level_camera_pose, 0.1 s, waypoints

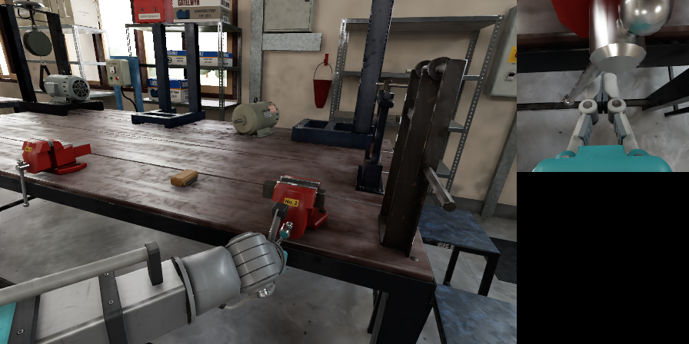R 56 373 475, 30 56 77, 93 -1 -36, 0. Camera 1156, 1 35 93, 100 -3 0
R514593369530556577593499464000

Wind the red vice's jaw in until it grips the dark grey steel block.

R512593370530556577594499465001
